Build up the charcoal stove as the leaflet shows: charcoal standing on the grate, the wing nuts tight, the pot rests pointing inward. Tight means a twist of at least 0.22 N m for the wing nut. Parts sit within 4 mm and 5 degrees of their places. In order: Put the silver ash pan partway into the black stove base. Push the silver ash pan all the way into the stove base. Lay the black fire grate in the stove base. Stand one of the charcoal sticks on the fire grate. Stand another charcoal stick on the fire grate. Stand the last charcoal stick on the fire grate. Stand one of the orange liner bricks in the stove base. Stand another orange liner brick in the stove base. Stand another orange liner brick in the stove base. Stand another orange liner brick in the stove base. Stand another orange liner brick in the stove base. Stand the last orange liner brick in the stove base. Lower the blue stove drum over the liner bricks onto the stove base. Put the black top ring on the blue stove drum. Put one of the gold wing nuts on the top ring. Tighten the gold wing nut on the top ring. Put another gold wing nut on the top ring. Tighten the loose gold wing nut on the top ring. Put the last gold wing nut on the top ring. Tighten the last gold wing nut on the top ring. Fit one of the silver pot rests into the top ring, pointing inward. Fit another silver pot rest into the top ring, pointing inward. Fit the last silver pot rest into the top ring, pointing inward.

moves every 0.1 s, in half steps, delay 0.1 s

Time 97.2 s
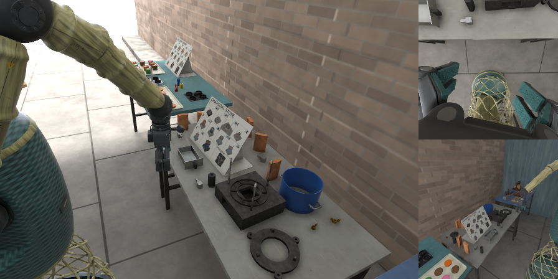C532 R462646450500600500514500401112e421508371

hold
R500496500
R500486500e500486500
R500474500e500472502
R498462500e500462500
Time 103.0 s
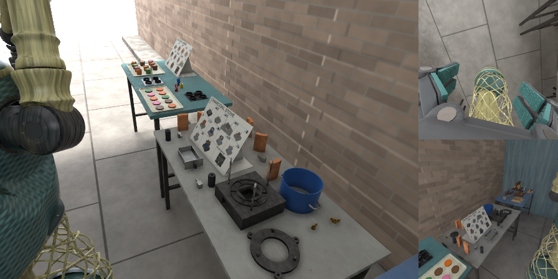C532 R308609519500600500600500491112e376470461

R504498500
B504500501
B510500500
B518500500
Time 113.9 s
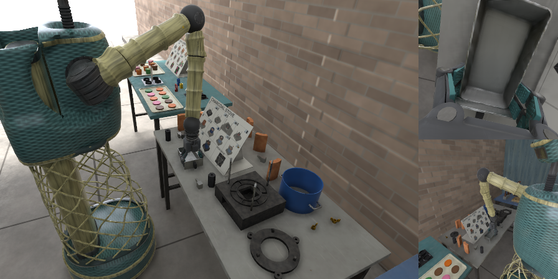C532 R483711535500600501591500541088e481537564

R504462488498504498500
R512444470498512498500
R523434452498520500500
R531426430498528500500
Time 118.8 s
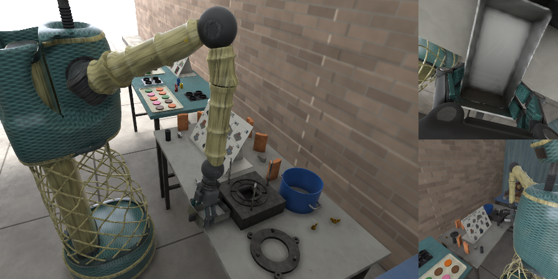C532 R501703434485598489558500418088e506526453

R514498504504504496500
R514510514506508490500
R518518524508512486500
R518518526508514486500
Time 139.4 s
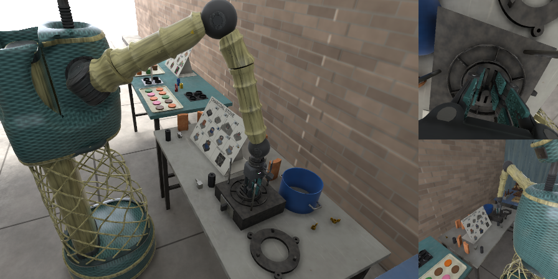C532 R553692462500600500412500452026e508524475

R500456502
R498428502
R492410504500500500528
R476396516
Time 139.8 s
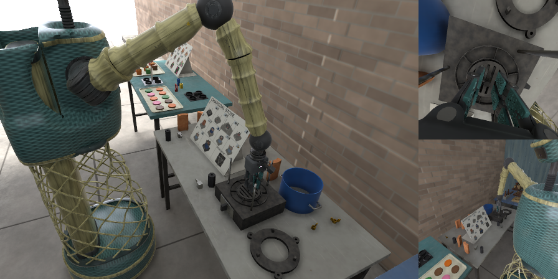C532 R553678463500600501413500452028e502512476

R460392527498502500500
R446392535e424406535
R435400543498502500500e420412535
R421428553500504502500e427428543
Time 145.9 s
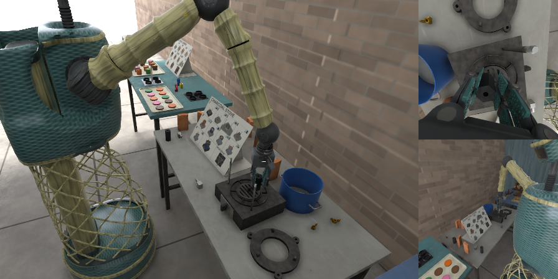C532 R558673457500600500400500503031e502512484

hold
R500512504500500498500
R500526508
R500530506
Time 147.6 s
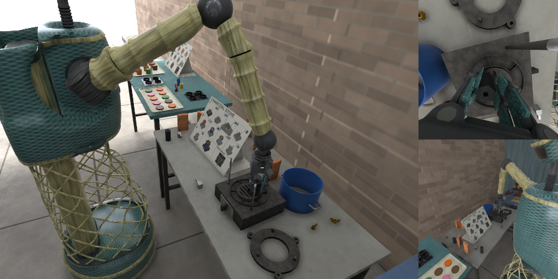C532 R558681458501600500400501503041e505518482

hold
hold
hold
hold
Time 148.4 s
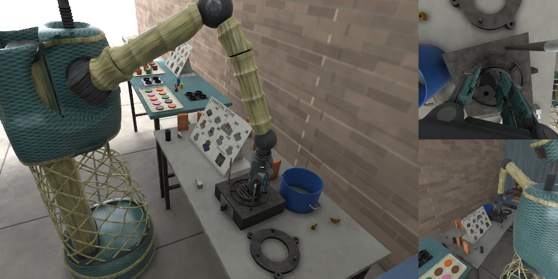C532 R558677458501600500400501502044e503515483

R490422534500490500500
R481430570498480500500
R471446598498468502500
R468456614500462502500
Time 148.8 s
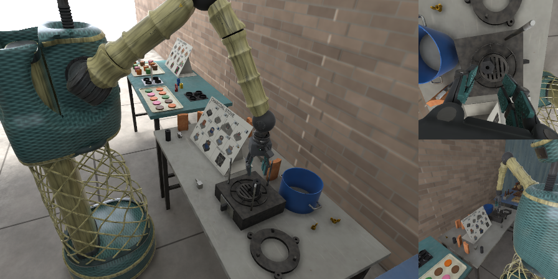C532 R554663472501600500401501487054e494502493

R466458616500462500500
R466458614500462500500
R464458616500462502500
R466458620500460502500
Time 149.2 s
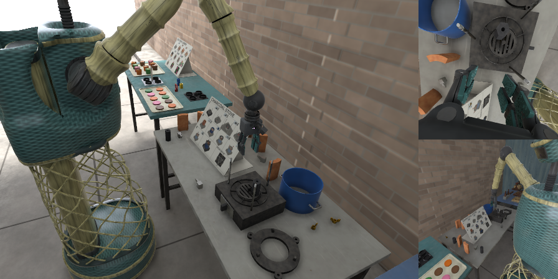C532 R547653497501600500409501459054e483493506

R468458618500460502500
R468458616502462502500
R468458616502462500500e452472535
R468460618502462500500e451476537
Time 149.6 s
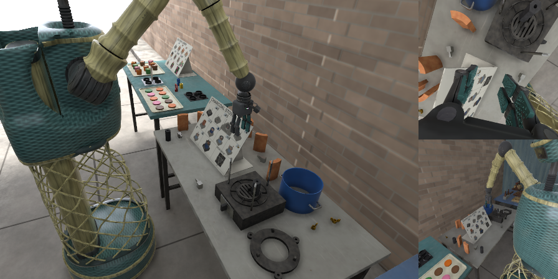C532 R541645519501600500422501437054e475488516

R468464620500462502500e455482541
R466476622500460502500e463492541
R466488622502460500500
R466496620502460500500
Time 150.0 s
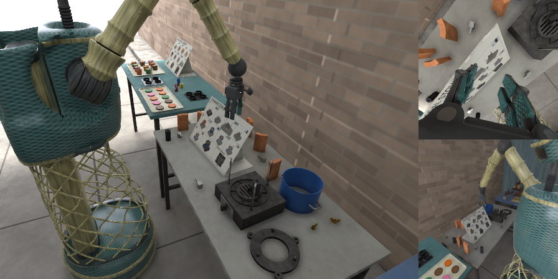C532 R533639545501600500445500417054e464485526

R466500622500460500500
R466502624500460500500
R466500624502460502500
R466500622502460502500
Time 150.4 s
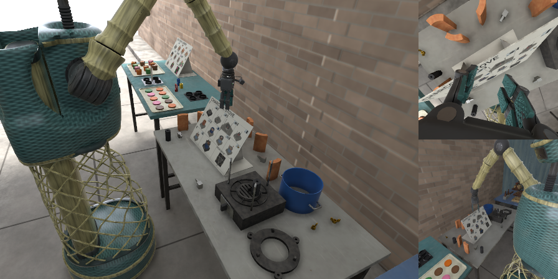C532 R526639572501600499473499404054e459487537

R466502620502460500500
R464502622502460500500
R464500624502460500500
R466500624500458500500
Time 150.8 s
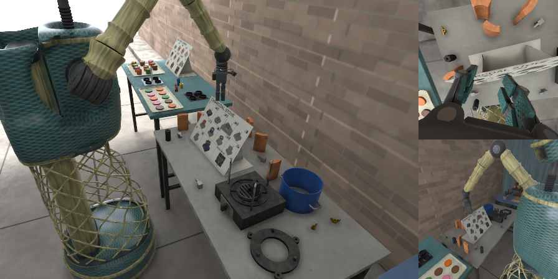C532 R517639603500600500507500400054e455493550

R468502620500458500500e516532528
R466504620502460500500e534536514
R468510616502462500500e536544519
R473540604502466500500e540562531
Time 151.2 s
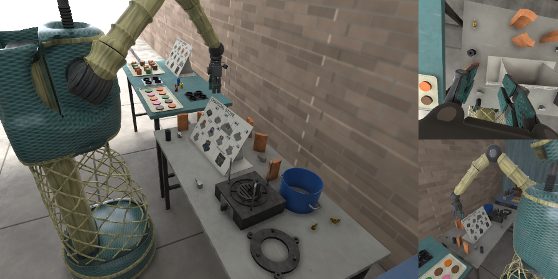C532 R510640629501600499537499407054e459501556

R477574586502472500500e547578537
R483602562502480500500e549588537
R489616540502486500500e550590531
R494614520502492500500e538584531
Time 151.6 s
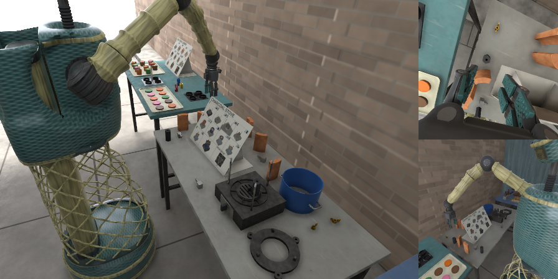C532 R506657643500600499552499414054e466515563

R496606508e526574528
R498588500e530562512
R500572496e530552502
R502548496
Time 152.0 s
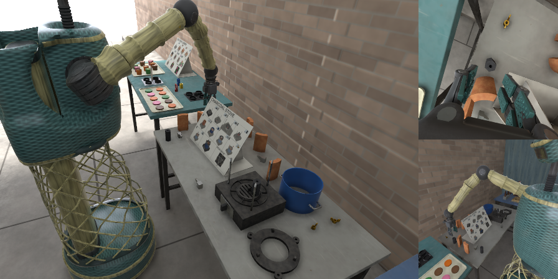C532 R505678645500600499554499416054e474532568

R500528498
R498512500
R500506498
hold
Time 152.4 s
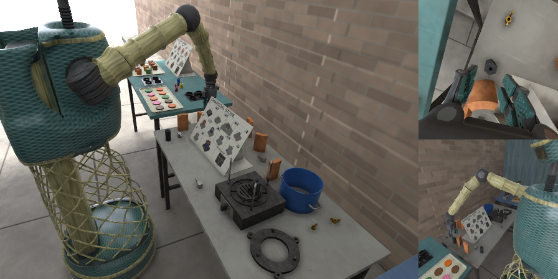C532 R505684645500600500554500416054e476537569

hold
hold
hold
R500514498
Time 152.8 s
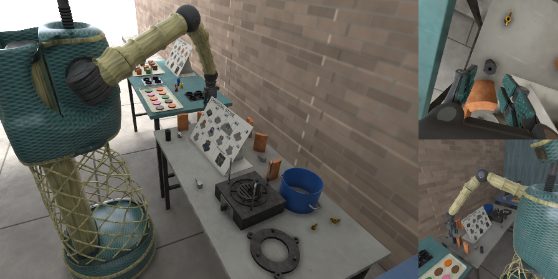C532 R505684645500600500554500416054e476537569

R500532496500498502500
R500548498
R500554498
R498552500
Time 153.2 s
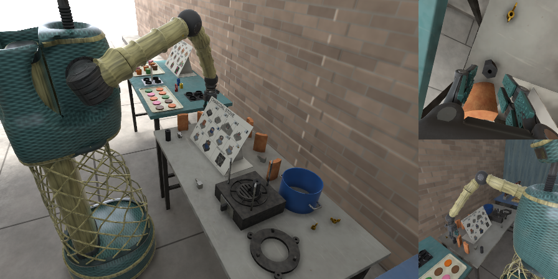C532 R506692644499600500554500416054e478542570

R498544500
R498532500
R500520500
R500510500
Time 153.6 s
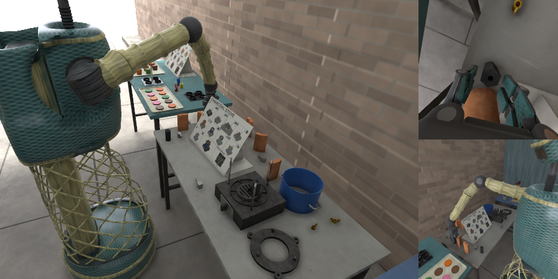C532 R506700644499600500554500416054e478549573

hold
hold
R500498500500500500465
hold
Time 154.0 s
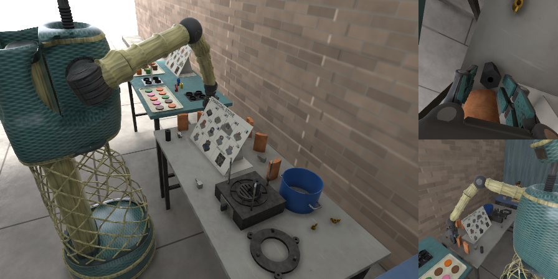C532 R506701644500600500554500416054e478550573

hold
hold
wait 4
R500498498
hold
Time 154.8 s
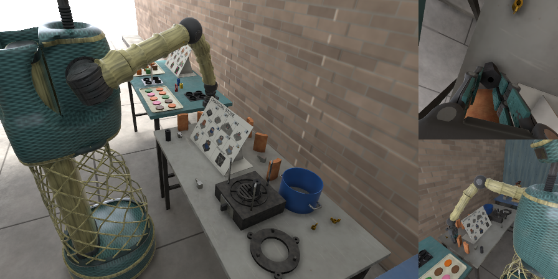C532 R506701644499600500554500416031e478550573

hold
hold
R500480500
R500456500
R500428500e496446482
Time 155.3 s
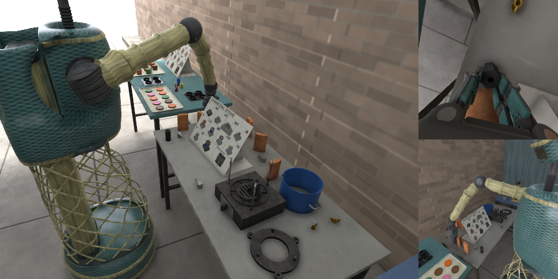C532 R506698644500600500554500416031e478546572

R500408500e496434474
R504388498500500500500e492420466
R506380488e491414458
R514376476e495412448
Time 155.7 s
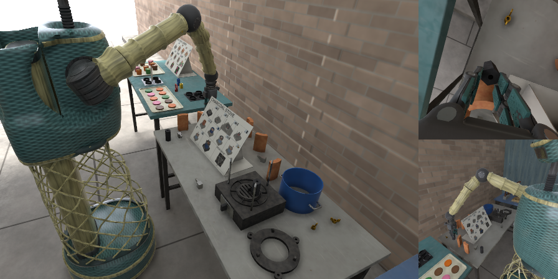C532 R506677643500600500554500416033e476529565

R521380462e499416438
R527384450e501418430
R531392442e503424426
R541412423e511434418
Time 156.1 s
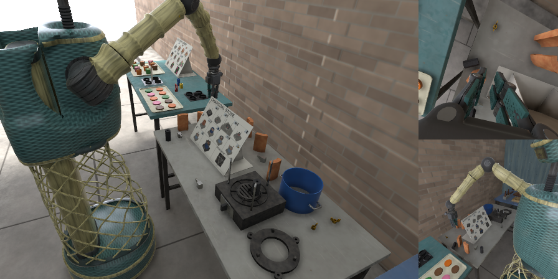C532 R511651635500600501554500416019e475511550

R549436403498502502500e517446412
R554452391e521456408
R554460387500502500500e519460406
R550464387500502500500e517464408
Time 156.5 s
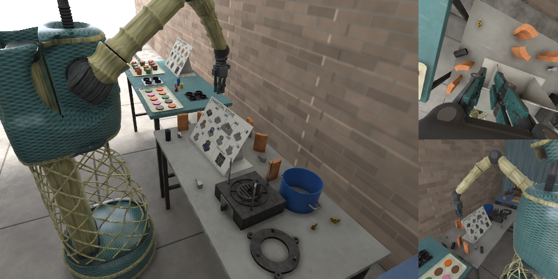C532 R521638613500600500554500416019e479500530

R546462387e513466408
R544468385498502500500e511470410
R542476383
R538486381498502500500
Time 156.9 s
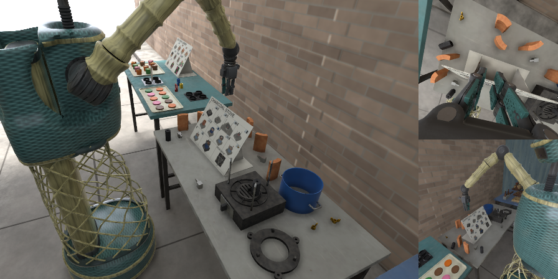C532 R531630588500600501552501415019e482493510

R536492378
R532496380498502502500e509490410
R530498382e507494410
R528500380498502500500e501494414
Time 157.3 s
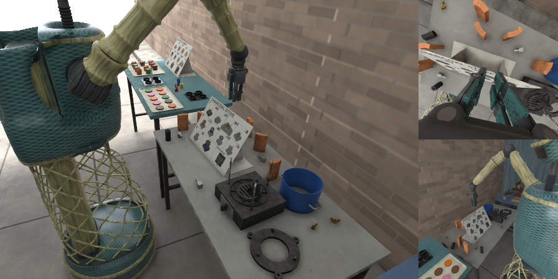C532 R538628565500600501551501414019e483490494

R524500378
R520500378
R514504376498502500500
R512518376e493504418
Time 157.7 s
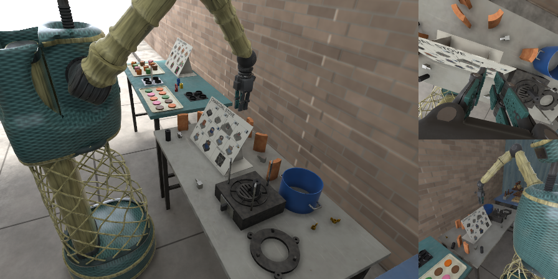C532 R543629539500600501551501414019e482489475

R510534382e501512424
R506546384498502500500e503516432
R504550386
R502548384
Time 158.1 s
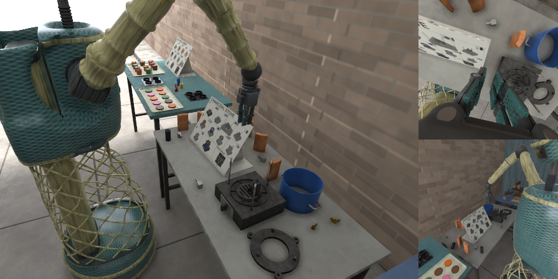C532 R546635512500600501549501413019e482491457

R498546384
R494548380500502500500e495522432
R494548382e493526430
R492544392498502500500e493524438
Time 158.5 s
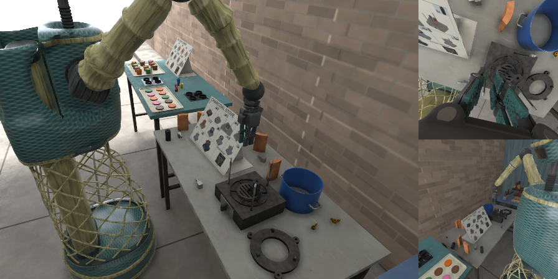C532 R545646486499600501549501413019e482496442

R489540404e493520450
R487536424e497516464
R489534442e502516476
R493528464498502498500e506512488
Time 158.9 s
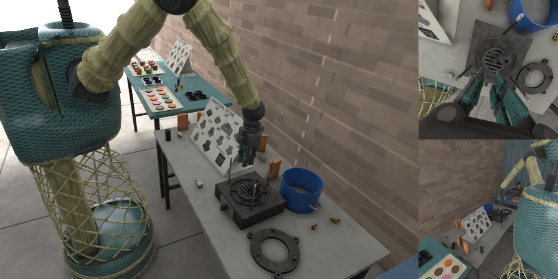C532 R543656465499600501548501412019e480502429

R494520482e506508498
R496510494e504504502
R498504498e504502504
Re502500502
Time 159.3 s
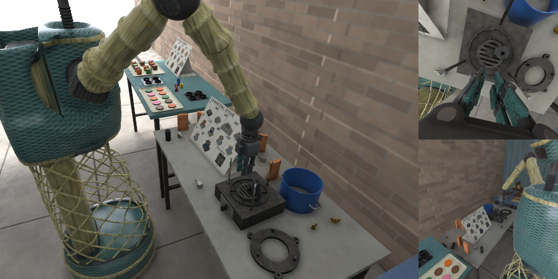C532 R542661459500600500547500412019e481504427

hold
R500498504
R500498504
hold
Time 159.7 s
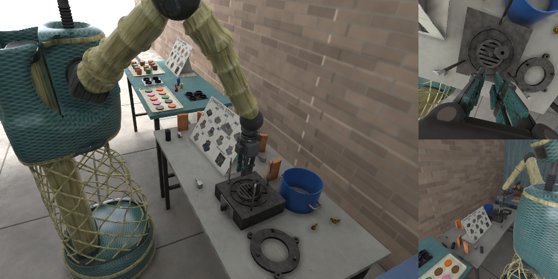C532 R542661459500600500547500412019e481504427

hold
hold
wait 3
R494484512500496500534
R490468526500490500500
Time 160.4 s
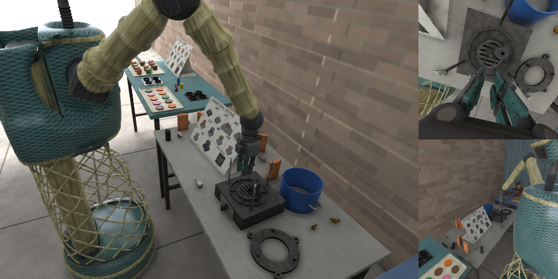C532 R542660460500600500547500412020e481503427

R485460550502484498500
R483460574502476498500
R479468596502468498500
R478476610504464498500e506488534
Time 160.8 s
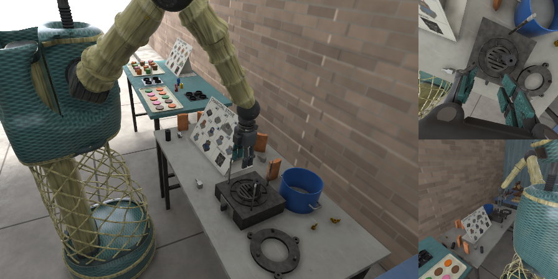C532 R539653470501600501558500418053e478499430

R476484618504462498500e512496534
R474486620504460498500e517500538
R474486620506460498500e519500538
R476486620506462498500e521504538
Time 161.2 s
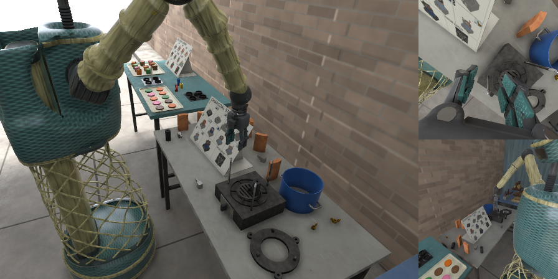C532 R534649495502600503579500438053e481497440

R476486624506460498500e523508540
R474486622506460498500e525512538
R474486622508460500500e525514540
R474488622508460500500e529518542
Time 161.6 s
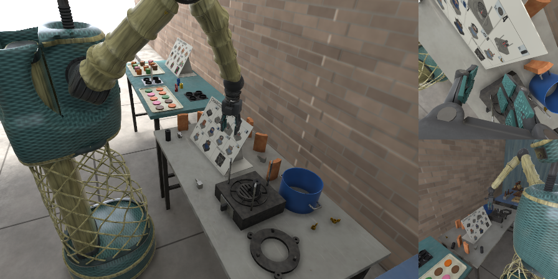C532 R528646524502600508595501468053e487498453

R474488622506460500500e531522544
R474486622506460500500
R474486622508460502500
R474486622508462502500
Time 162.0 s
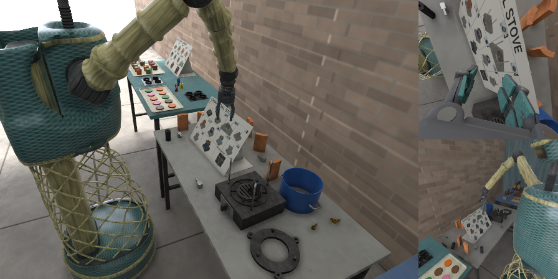C532 R522643551499599511600502498053e493502465

R474486620506462502500e531532554
R474486620506460502500e531536554
R474488620508460502500e529538562
R474490620508460502500e529540566
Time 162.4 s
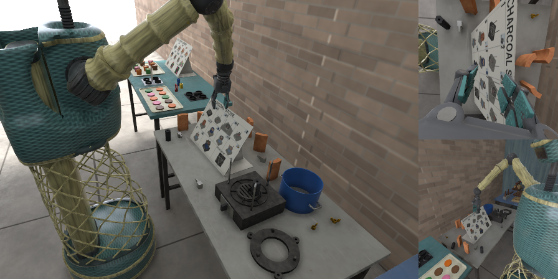C532 R517640577493599514596503528053e500509479

R474494620506460502500e529546572
R474498622506460502500e527552578
R476500624506460504500
R476500620506462504500
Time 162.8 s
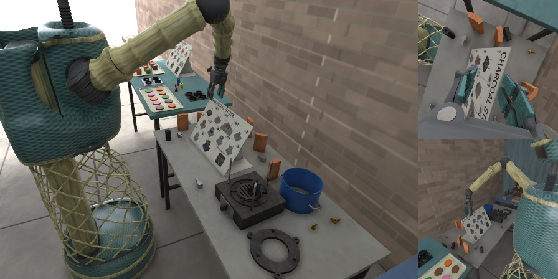C532 R511639604487598514583503556053e505519497

R474506618506462504500
R472518616504462504500e511566594
R479548602504466502500e511576590
R483578584504472502500e507580584
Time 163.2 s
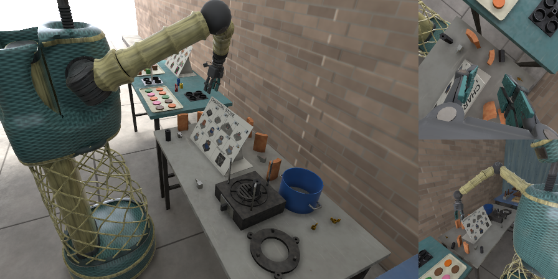C532 R505640626480597512565504576053e507529513

R487596568504478502500e507590576
R487606560502482502500
R489610554502484502500
R491610550502484500500
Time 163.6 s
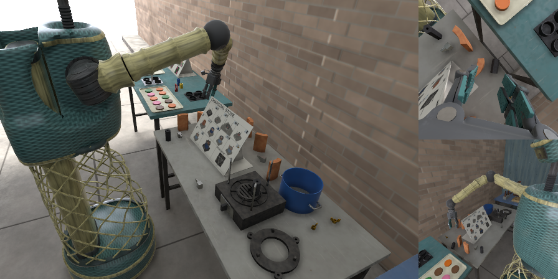C532 R502660642476597509550505586053e508548531

R493604538502488500500
R498596524502492500500e495578536
R500582510e498562522
R500566502502500498500e498542512
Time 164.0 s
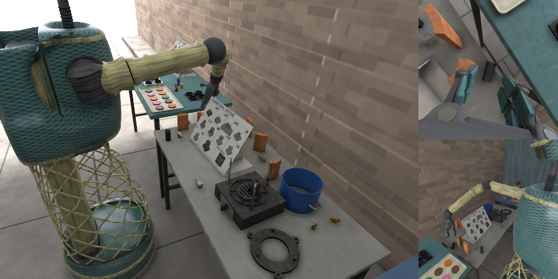C532 R500682651474596507541505591053e506567543

R502546500e500530506
R502530498
R500516498
hold
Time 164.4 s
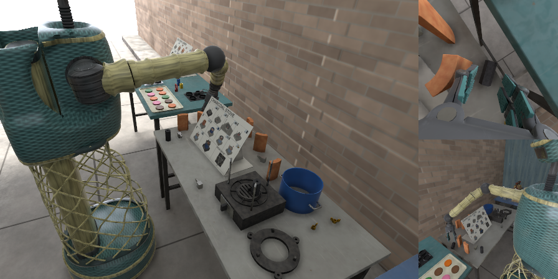C532 R500693651474596507541504591053e506575545

hold
hold
R502500498
hold
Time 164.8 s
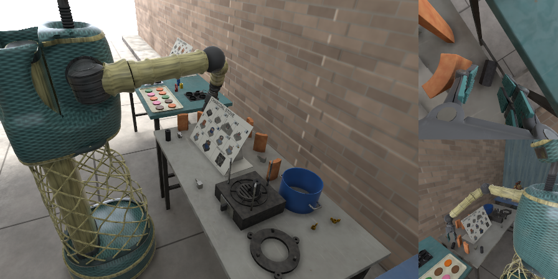C532 R500694651475596507541504591053e506575545

R502500500
R502500500
hold
hold
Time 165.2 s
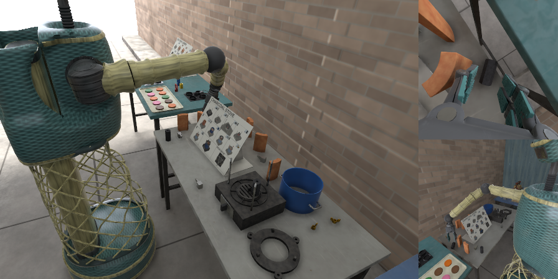C532 R501694651475596507541504591053e506575545

Re494488510
Re484468522
R498498502e474452532
Re467450540
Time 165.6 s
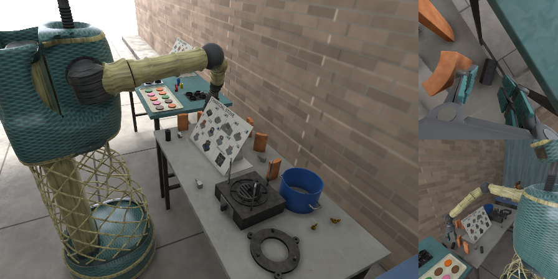C532 R501694651475596508541504591053e504572547

R500498500e467454538
Re465458538
Re463462539
Re461466541
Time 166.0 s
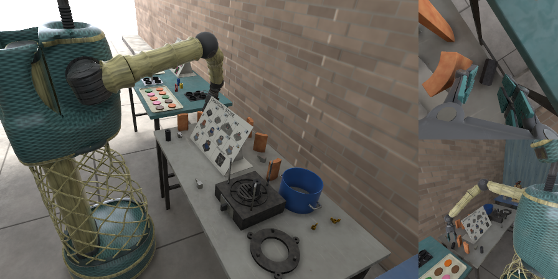C532 R501694651475596508541504591053e495560558

Re459468541
Re459472539
Re457474539
Re455478541
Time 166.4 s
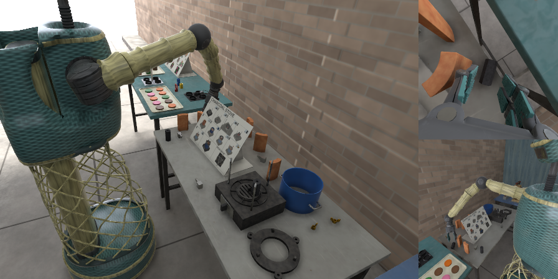C532 R501694651475596508541504591053e486554566

Re466484530
hold
hold
hold
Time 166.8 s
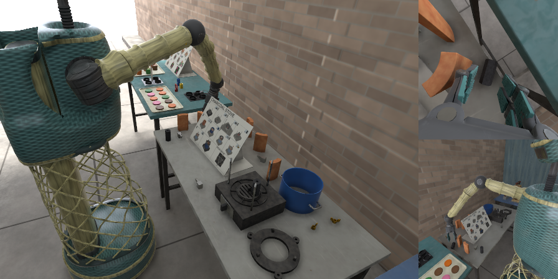C532 R501694651475596507541504591053e482552570

R494514504
R488530506
R486546504
R488550502
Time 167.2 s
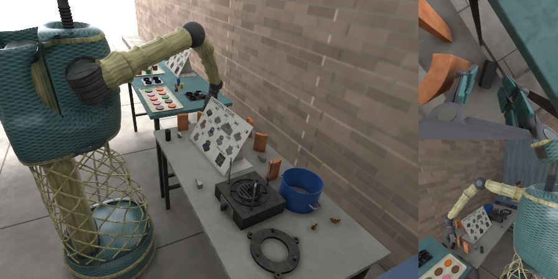C532 R499700652475596507541504591053e482556571

R490548500
R496542500502500498500
R500530502
R500520500
